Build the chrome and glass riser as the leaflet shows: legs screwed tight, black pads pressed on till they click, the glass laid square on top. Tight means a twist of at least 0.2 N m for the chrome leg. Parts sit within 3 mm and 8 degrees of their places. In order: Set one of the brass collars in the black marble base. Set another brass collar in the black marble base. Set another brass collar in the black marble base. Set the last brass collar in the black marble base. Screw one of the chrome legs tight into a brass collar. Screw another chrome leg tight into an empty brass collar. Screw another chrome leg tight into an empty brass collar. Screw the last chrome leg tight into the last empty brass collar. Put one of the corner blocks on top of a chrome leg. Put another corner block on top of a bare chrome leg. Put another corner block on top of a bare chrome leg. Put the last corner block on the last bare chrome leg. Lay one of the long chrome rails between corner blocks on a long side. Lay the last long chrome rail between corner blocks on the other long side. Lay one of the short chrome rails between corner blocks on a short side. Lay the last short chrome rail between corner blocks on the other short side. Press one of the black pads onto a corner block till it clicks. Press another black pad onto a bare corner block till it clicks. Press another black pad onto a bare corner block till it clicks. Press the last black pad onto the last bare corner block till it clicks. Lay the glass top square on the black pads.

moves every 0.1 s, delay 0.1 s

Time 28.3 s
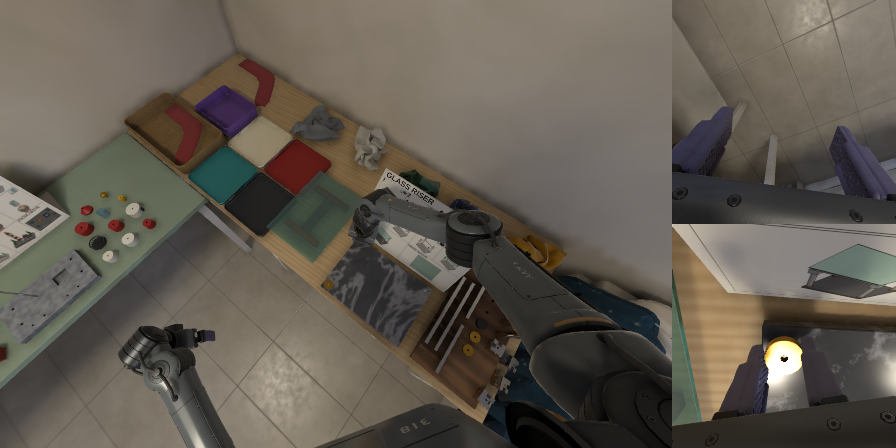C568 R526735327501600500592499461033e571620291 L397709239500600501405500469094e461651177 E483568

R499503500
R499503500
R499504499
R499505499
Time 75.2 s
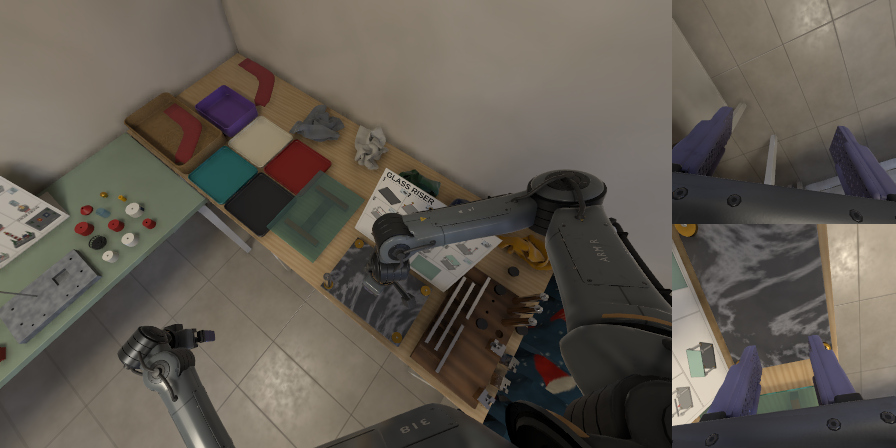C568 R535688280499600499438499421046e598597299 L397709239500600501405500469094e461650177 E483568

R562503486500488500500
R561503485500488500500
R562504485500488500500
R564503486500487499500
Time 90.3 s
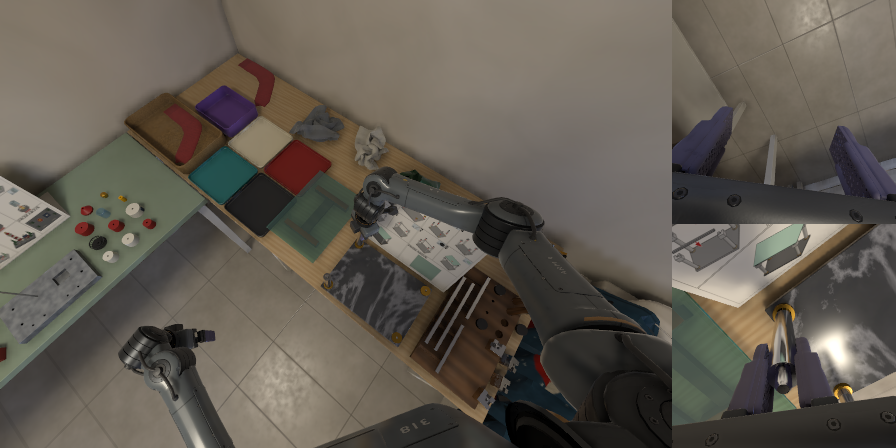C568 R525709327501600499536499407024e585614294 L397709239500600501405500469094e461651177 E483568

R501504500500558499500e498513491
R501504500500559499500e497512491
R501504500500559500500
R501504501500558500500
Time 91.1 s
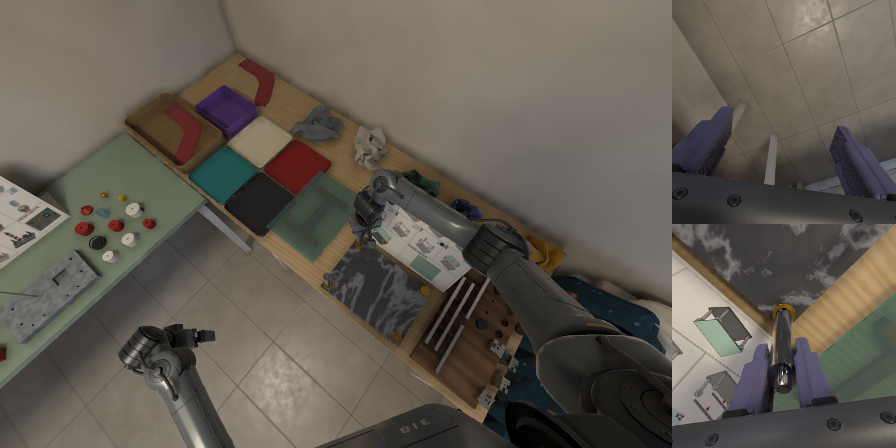C568 R526709328499600499402499481024e583624286 L397709239500600501405500469094e461651177 E483568

R501504499500558500500
R502505499500555500514
R501505499500538500500
R501505499500520500500
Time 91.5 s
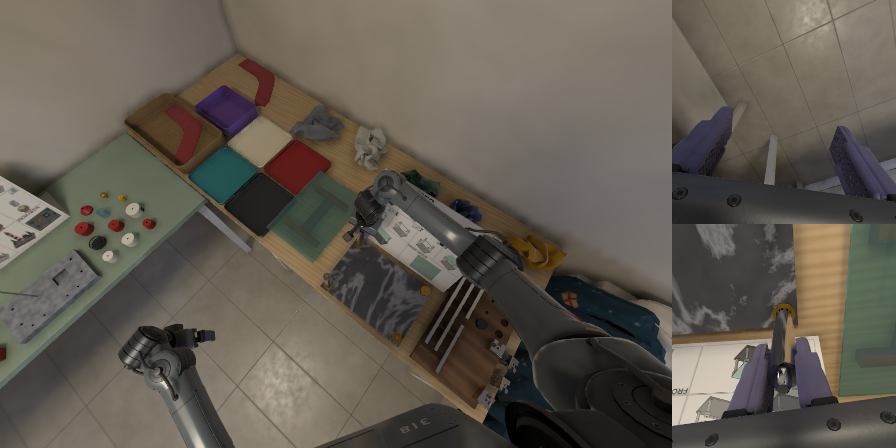C568 R526709328499600500419499558024e581629281 L397709239500600501405500469094e461651177 E483568

R501505499500508500500
hold
hold
R500499501
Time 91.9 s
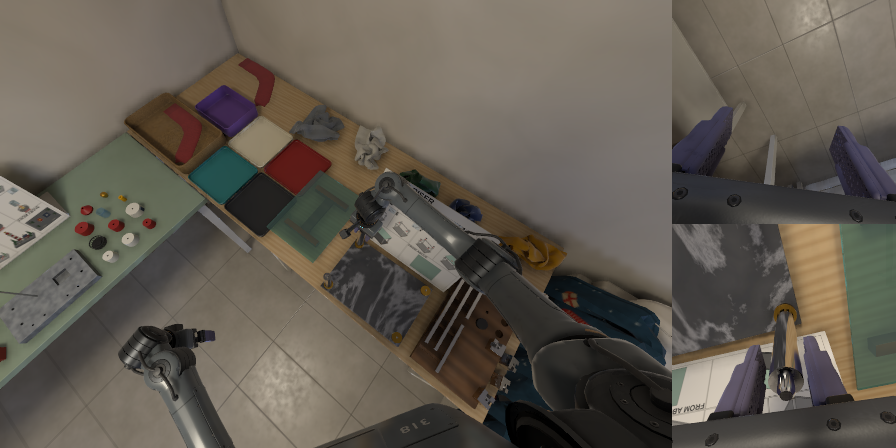C568 R526711327499600500425499567038e581631280 L397709239500600501405500469094e461651177 E483568

hold
hold
hold
R500500500500477500500
R500500500500454500500
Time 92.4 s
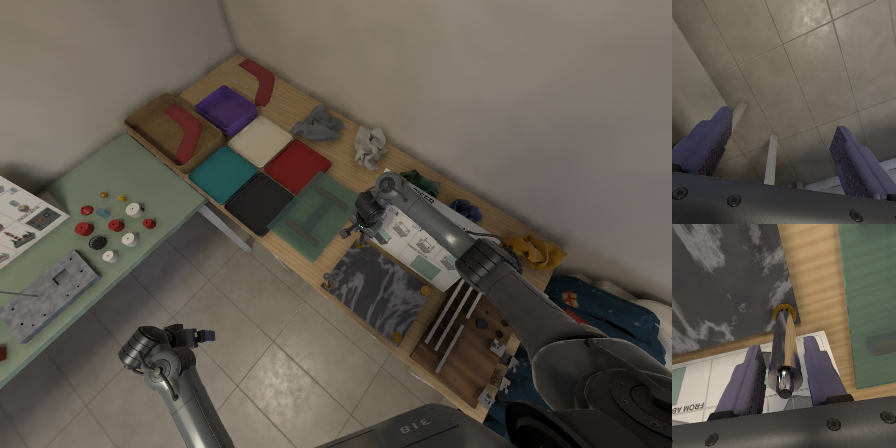C568 R526711328499600500422499563038e581631280 L397709239500600501405500469094e461651177 E483568

R500499500500446500500
R499500499500446500500e504487513
R499500499499446500500
R500500500499445500500
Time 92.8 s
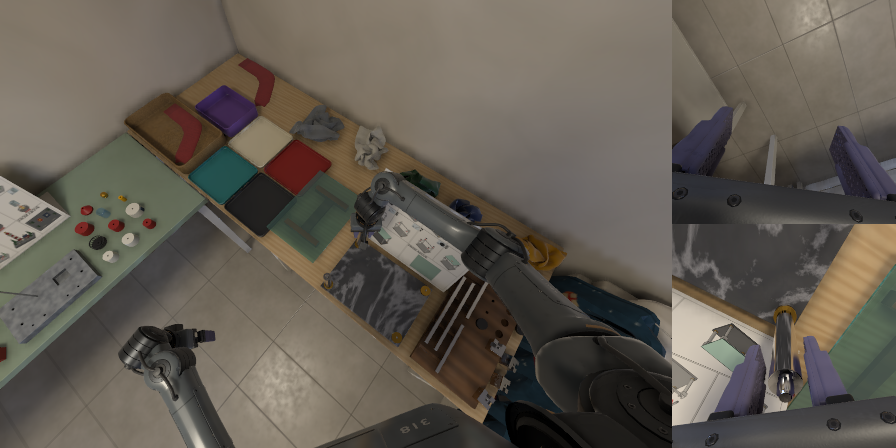C568 R526711327499600499401499487038e583626284 L397709239500600501405500469094e461651177 E483568

R500500499500445500500
R500500499500446500500
R500500500500446500500
R499500501500446500500
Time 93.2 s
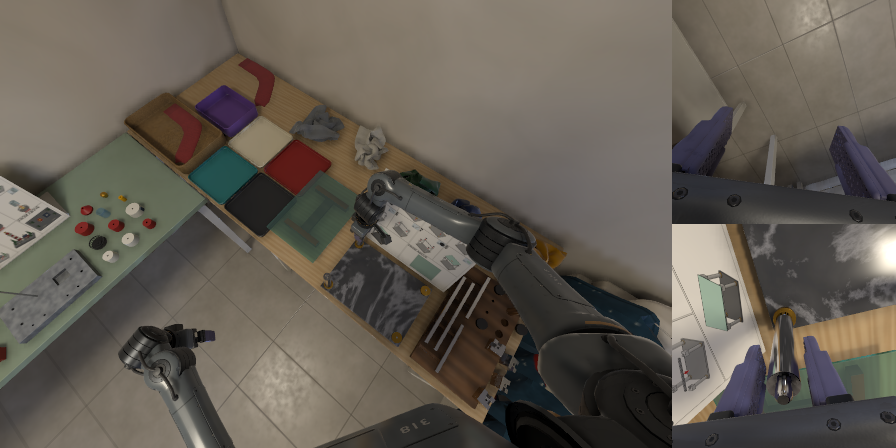C568 R526711327501600499452499412038e584620289 L397709239500600501405500469094e461651177 E483568

R499500500500446500500
R500499500499446500500
R501499500499445500500
R501500500500445500500
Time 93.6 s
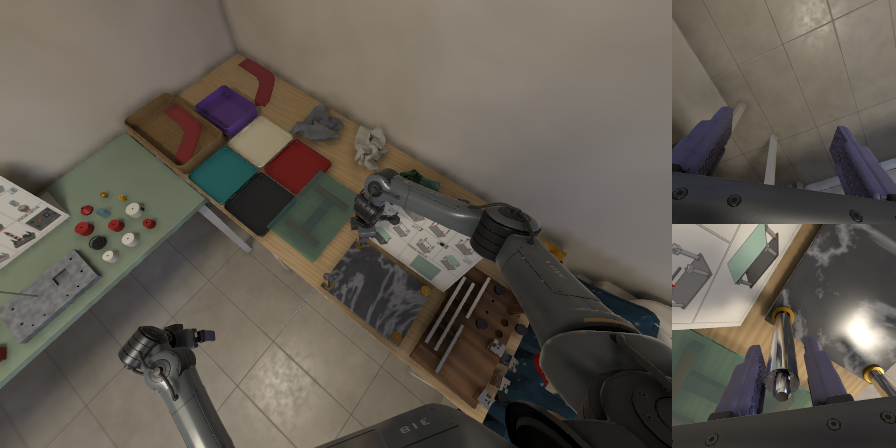C568 R526710327501600499532498405038e584616293 L397709239500600501405500469094e461651177 E483568

R500500500500446501500
R499500500500446501500
R499500501500445500500
R500500500500445500500e496485510
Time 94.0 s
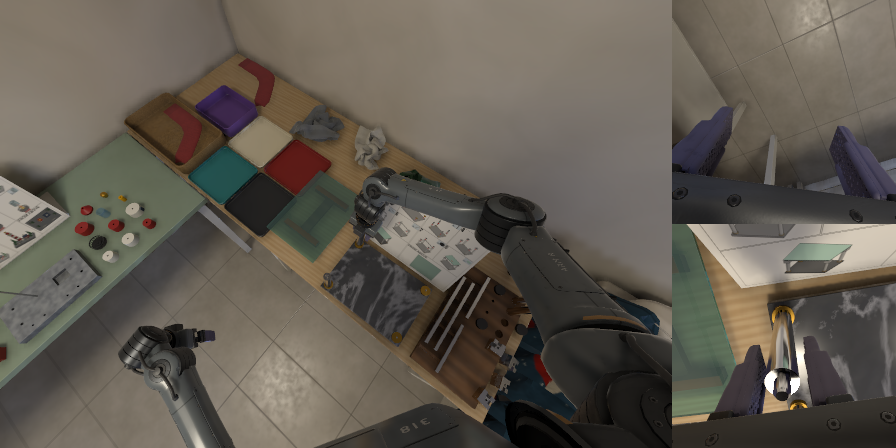C568 R526711327501600500587499451038e585612295 L397709239500600501405500469094e461651177 E483568

R500499500500446500500
R500499500500446500500
R499500500500446500500
R500500500500445500500
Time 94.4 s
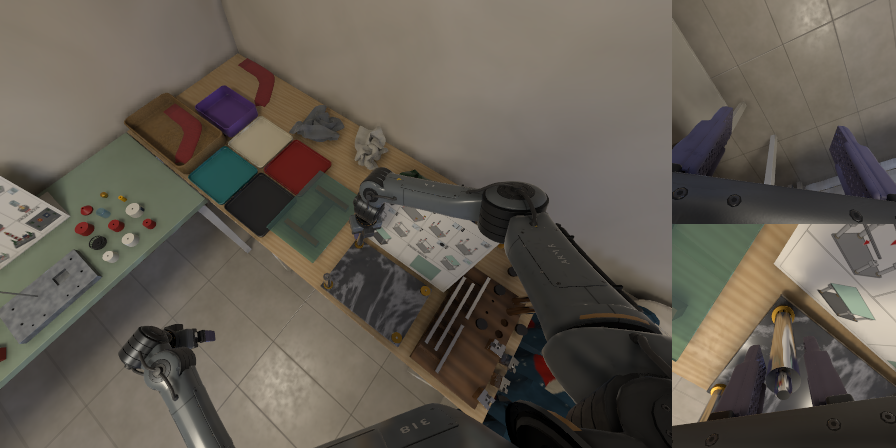C568 R526710327501600501595499531038e583606299 L397709239500600501405500469094e461651177 E483568

R500500501500445500500
R500500500499446500500
R499500499499446500500
R500500500500446501500
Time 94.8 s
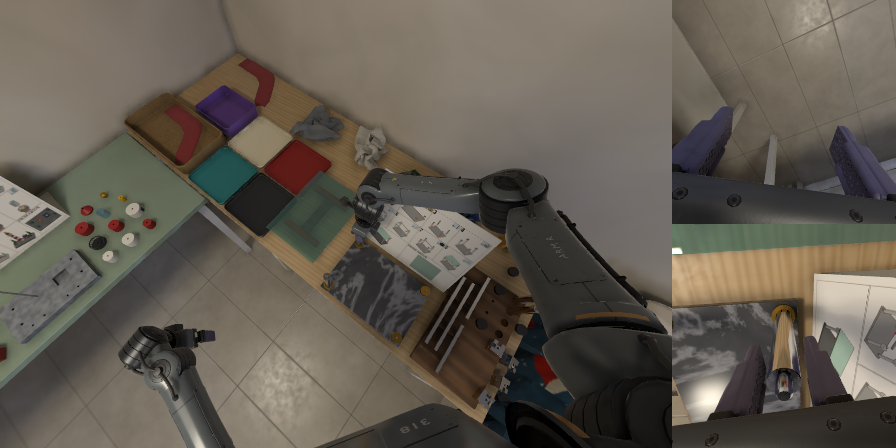C568 R526711327500600501541499591038e580601302 L397709239500600501405500469094e461651177 E483568

R501500500500446501500
R501500500500445500500
R499500500500445500500
R499500499500446500500
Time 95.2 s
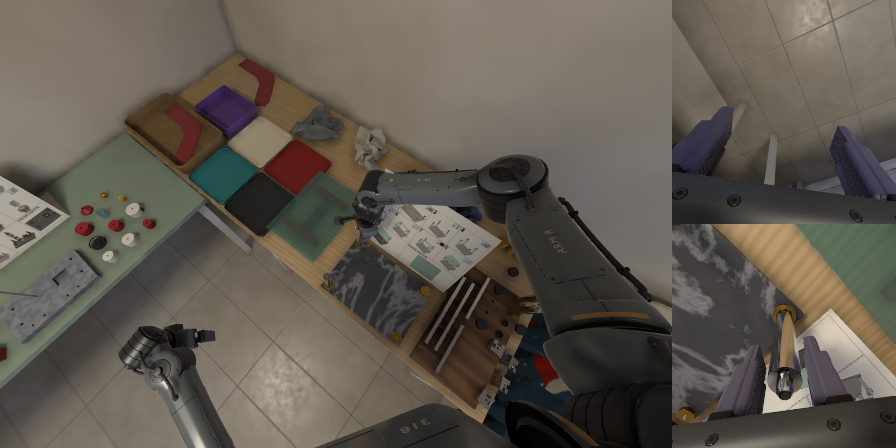C568 R526711327499600501451499587038e577593305 L397709239500600501405500469094e461651177 E483568

R501500499500449500500
R500500500500452500475e485482506
R499500500500464500500e480479506
R499500500500480500500e482482504
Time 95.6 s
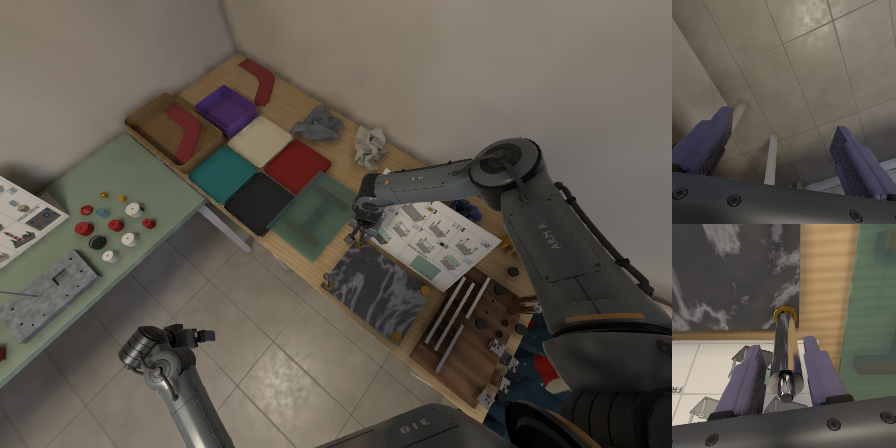C568 R526710327499600500409499540038e573588307 L397709239500600501405500469094e461650177 E483568

R501500500500492500500
hold
hold
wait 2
R501500500500524500500
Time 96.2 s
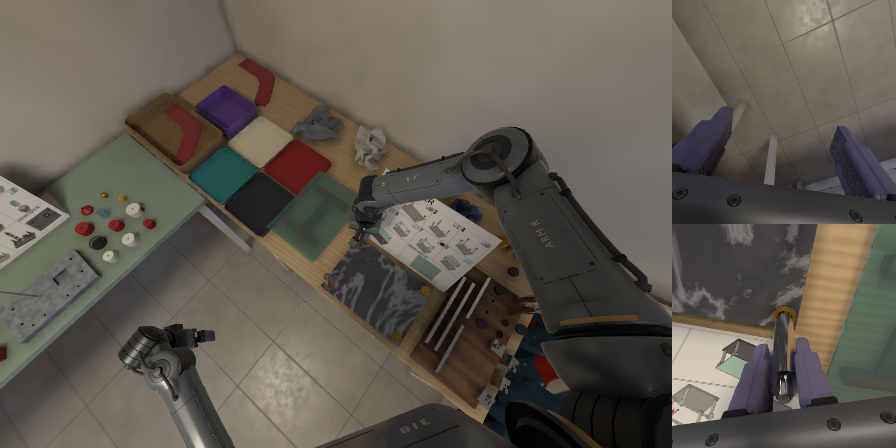C568 R526711327499600500404499529024e568583308 L397709239500600501405500469094e461651177 E483568

R501499500500548500500
R501500500500556500500
R501500500500557500500e518520494
R502500500500557500500
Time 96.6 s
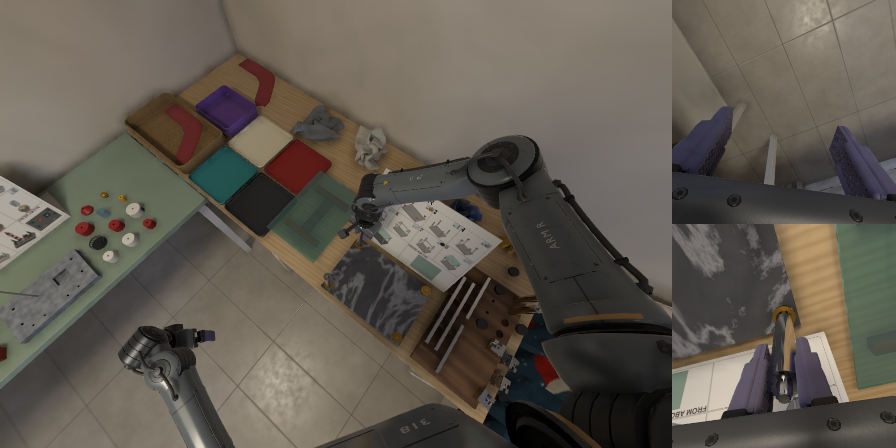C568 R526711327499600500435499576024e572588307 L396709239500600501405500469094e461651177 E483568

R502500500500557500500
R502500500500558500500
R502499500500558500500
R503500500500557500500
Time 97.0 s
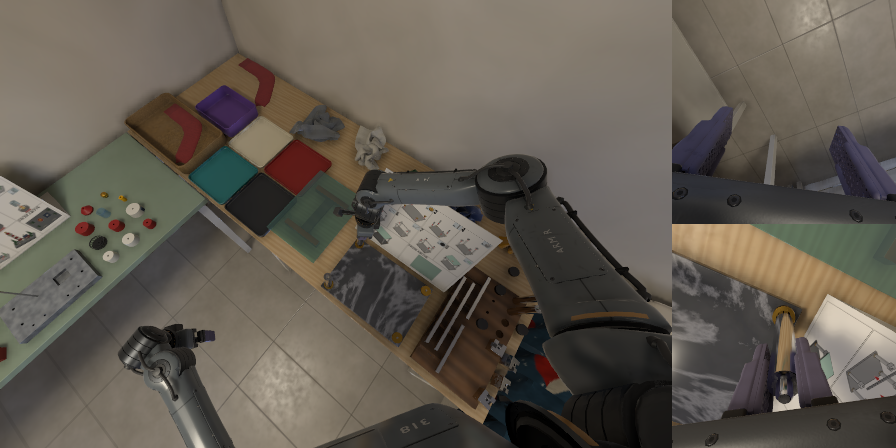C568 R526710327500600501516499599024e578596304 L396709239500600501405500469094e461651177 E483568

R503500499500557500500
R502500499500557500500
R502500499500557500500
R502500499500557500500
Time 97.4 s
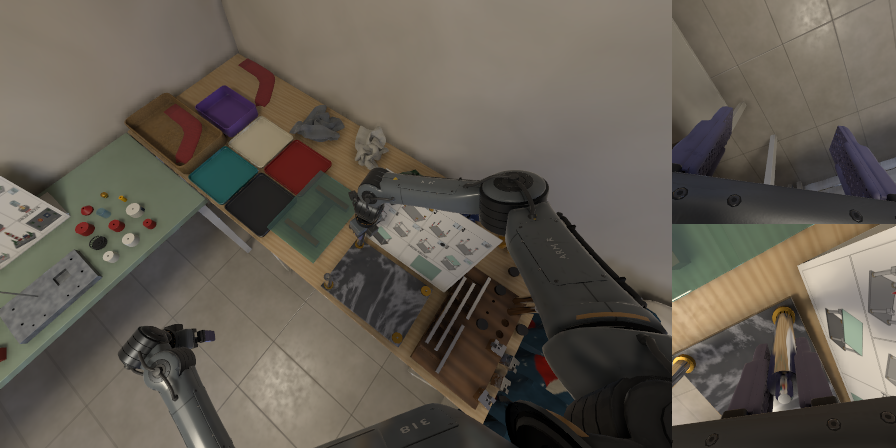C568 R526711327501600501586499552024e581602301 L396709239500600501405500469094e461651176 E483568

R502499499500558500500
R501500498500557500500
R501500498500557500500e502508495
R500500498500557499500
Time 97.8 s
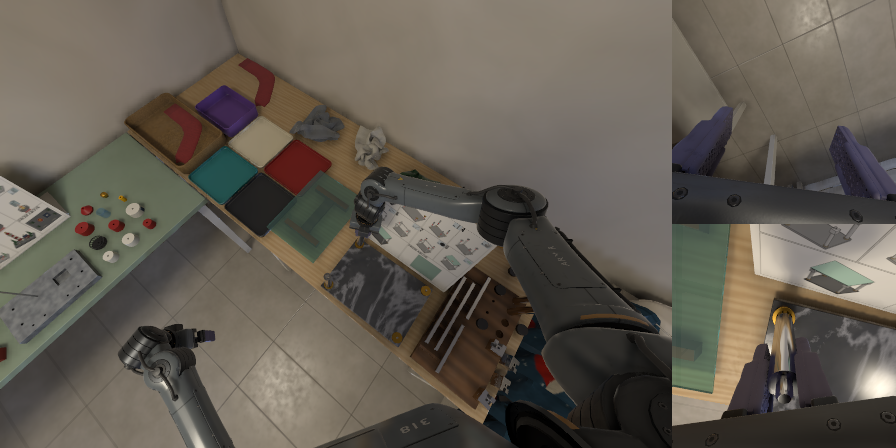C568 R526711327501600500591499458024e584609297 L397709239500600501405500469094e461650177 E483568

R500500498500557499500
R500500499500557499500
R500500499500557499500
R500500500500557499500
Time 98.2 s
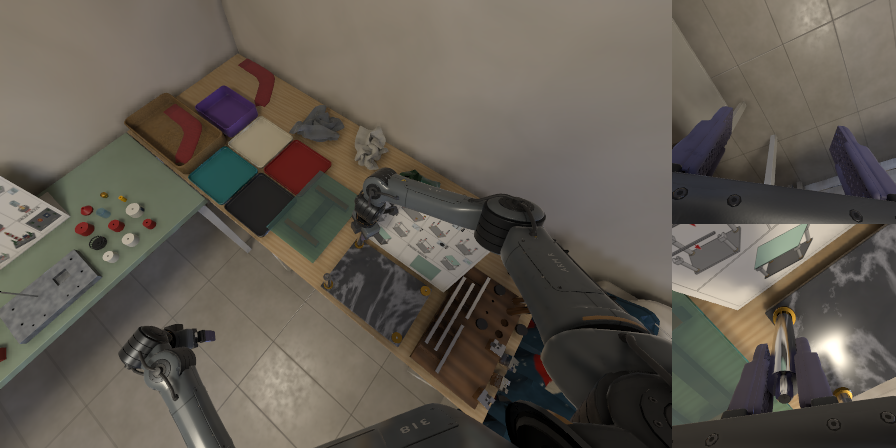C568 R526711327501600499537499407024e585613295 L397709239500600501405500469094e461651177 E483568

R499500500500557500500
R499500500500557500500e498510494
R499500500500557500500
R499500501500557500500
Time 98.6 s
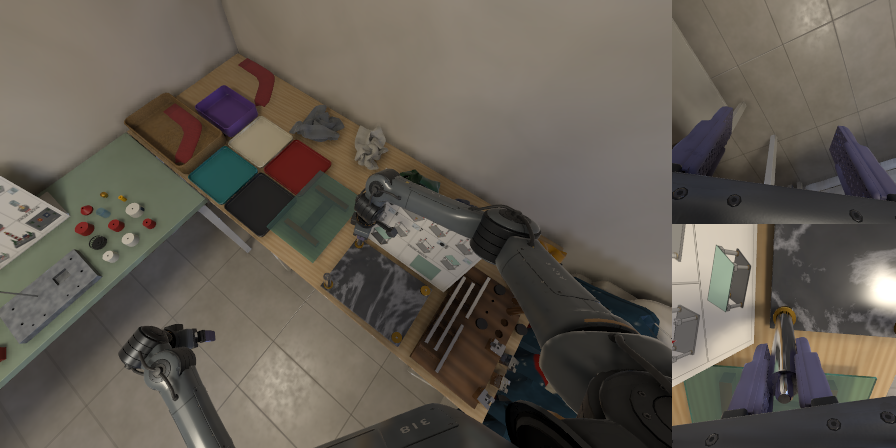C568 R526711327500600499453499412024e585618291 L397709239500600501405500469094e461651177 E483568

R499499501500557500500
R499499501500557500500
R500499501500557500500
R500499501500558500500
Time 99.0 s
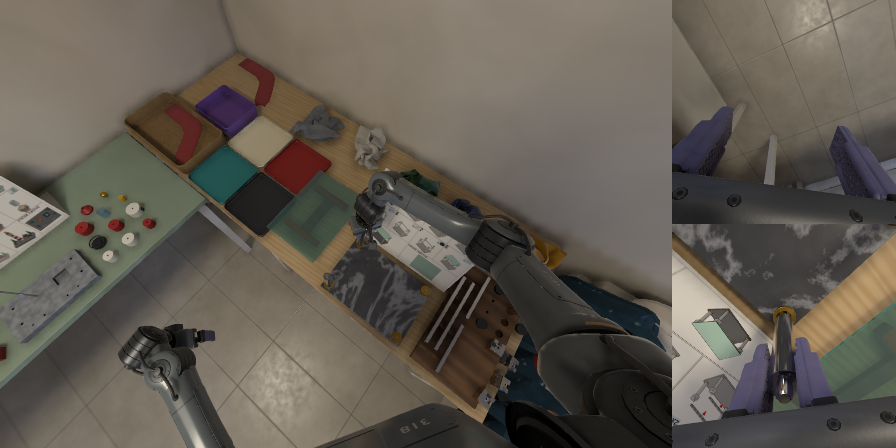C568 R526711327499600499402499478024e584623287 L397709239500600501405500469094e461651177 E483568

R501499501500554500514
R501500501500536500500
R502500501500518500500
R501500500500507500500
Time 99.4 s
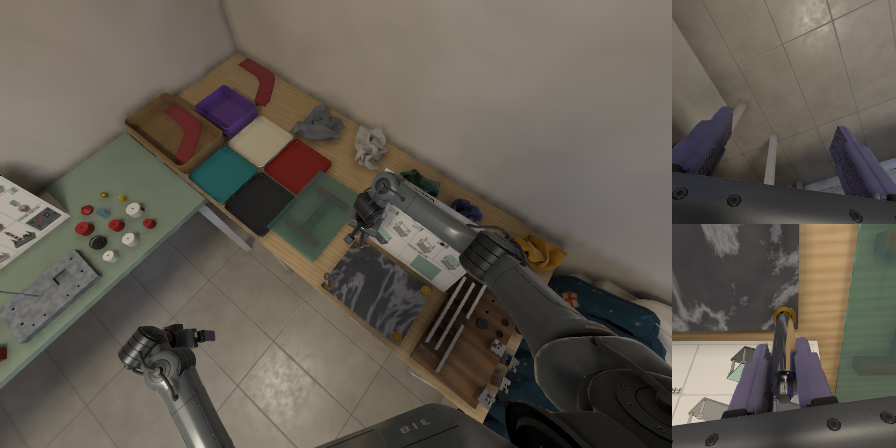C568 R526711327499600500413499550028e582628283 L396709239500600501405500469094e461651177 E483568

hold
hold
hold
hold
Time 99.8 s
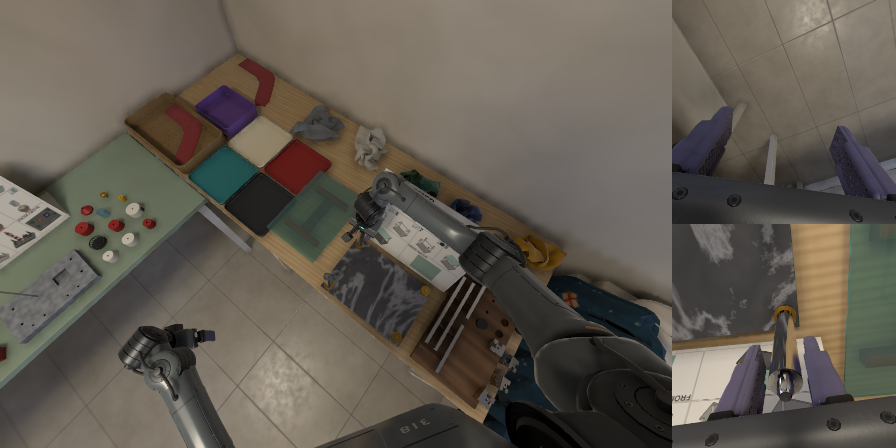C568 R526711327499600500417499555038e582628282 L397709239500600501405500469094e461651177 E483568

hold
R500500500500476500500e502492507
R500500500500452500500
R501499501500443500500
R500500500499443500500
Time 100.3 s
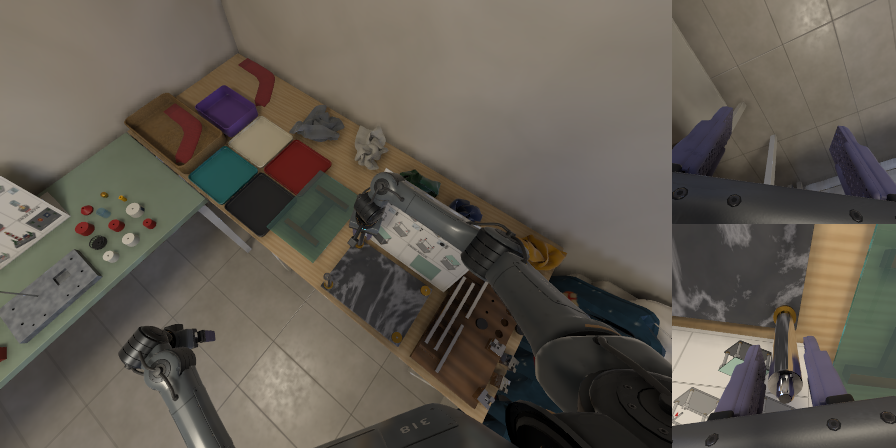C568 R526711327499600500403499523038e583625285 L397709239500600501405500469094e461651177 E483568

R499500500499443500500
R500499501500443500500
R500499500500442500500
R500500499500442500500
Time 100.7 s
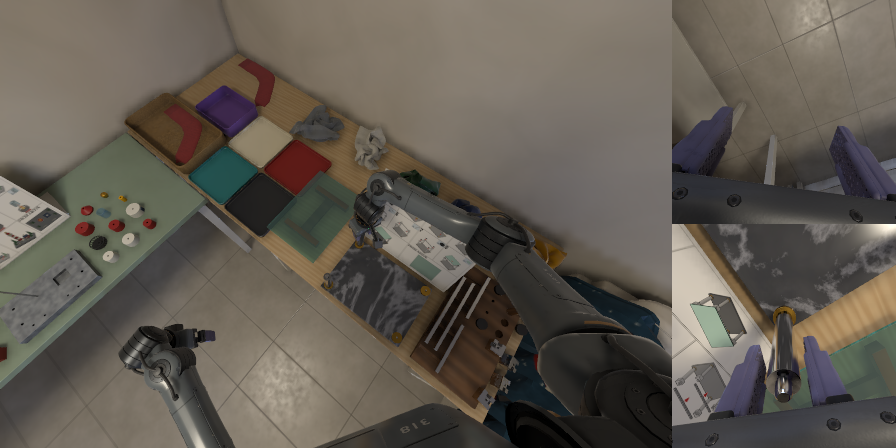C568 R526711327500600499420499440038e584621289 L397709239500600501405500469094e461651177 E483568

R500500500500443500500
R500500501500443500500
R500500500499443500500e500486510
R500500500499443500500
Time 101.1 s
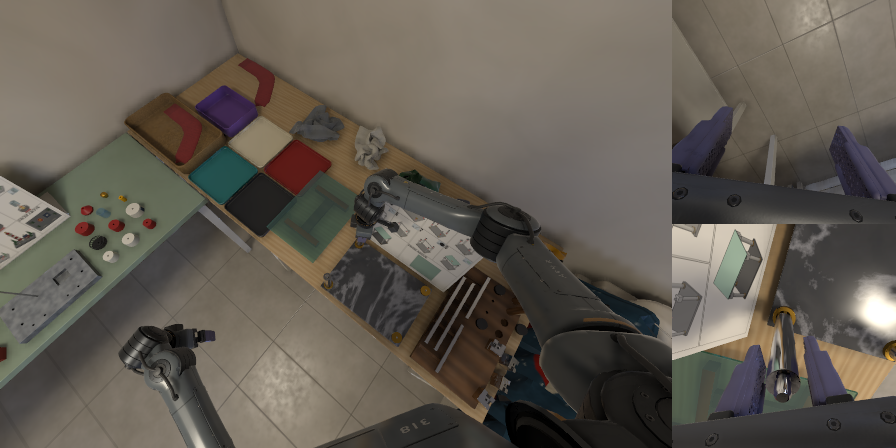C568 R526711327501600499495499400038e584616293 L397709239500600501405500469094e461651177 E483568

R500500500500443500500
R500500500500442501500
R500500500500443501500
R501499501500443500500
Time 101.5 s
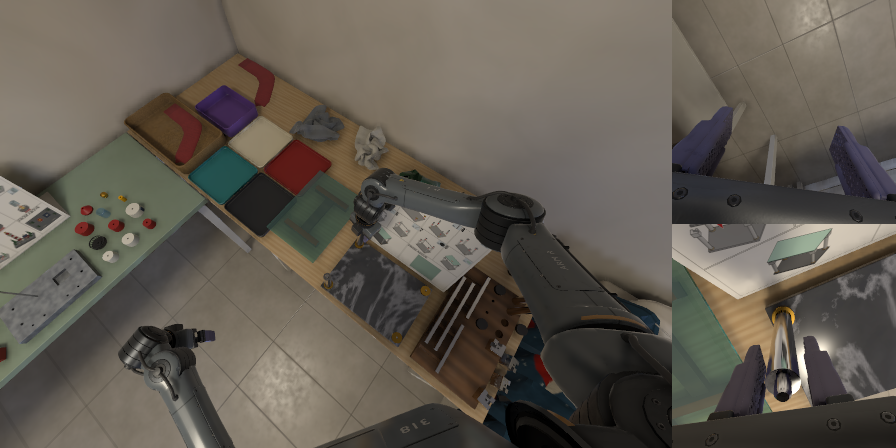C568 R526711327501600500573499432038e584610297 L397709239500600501405500469094e461651177 E483568

R500499500500443500500
R499500500500443500500e494484509
R500501500500442500500
R499500500500443500500
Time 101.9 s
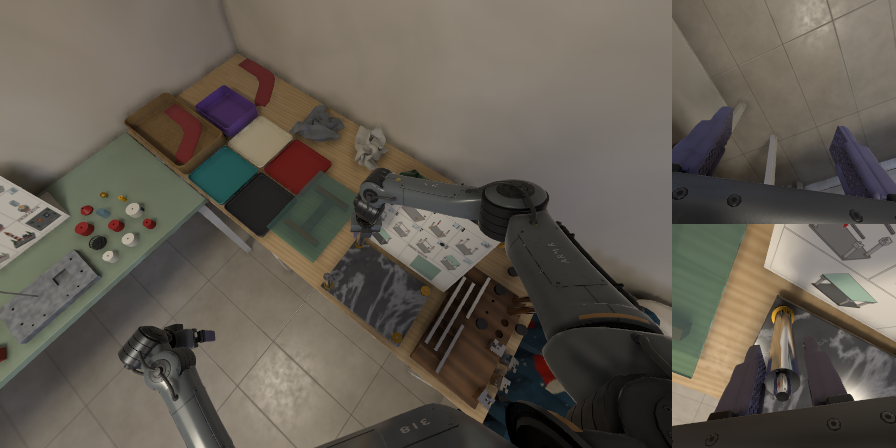C568 R526711327501600501599499512038e582604300 L397709239500600501405500469094e461651177 E483568

R500500500499443500500
R500499500499443500500
R500499501500443500500
R500500500500443501500
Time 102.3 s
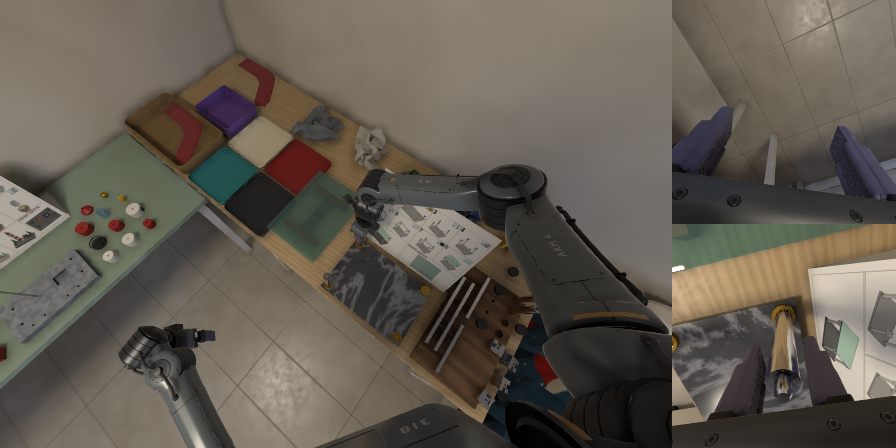C568 R526711327501600501554499584038e579598303 L397709239500600501405500469094e461651177 E483568

R500500500500443501500
R500500500500443500500
R499499500500443500500
R500499500500442500500
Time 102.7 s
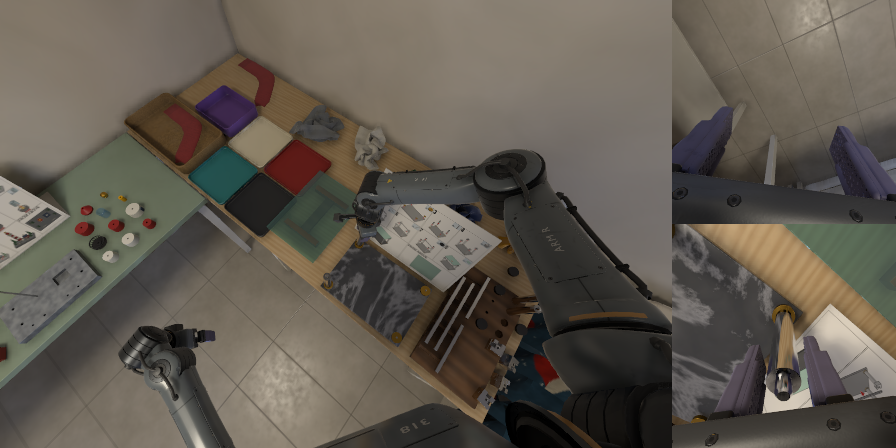C568 R526711327499600501471499596038e575592306 L397709239500600501405500469094e461651177 E483568

R501500500500443500500e485482505
R500501500500446500475
R499500500500463500500e483486503
R500500500499482500500e485488502
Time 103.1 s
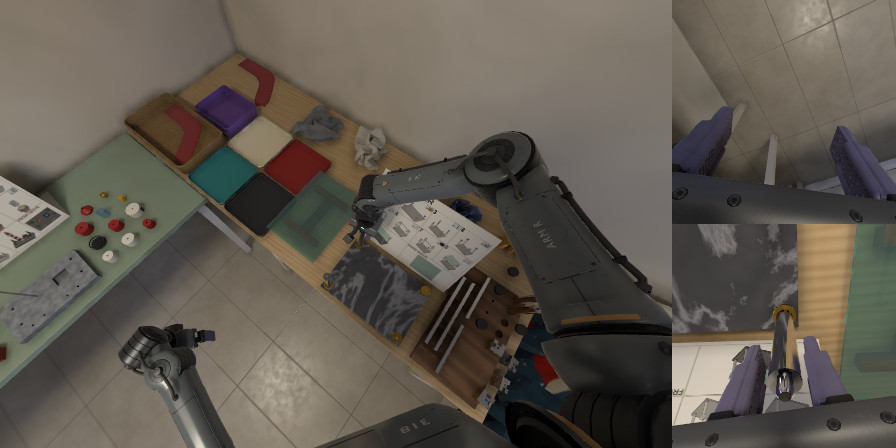C568 R526711327499600500406499534038e567583308 L397709239500600501405500469094e461651177 E483568

hold
R500500500500499500500
hold
hold
hold
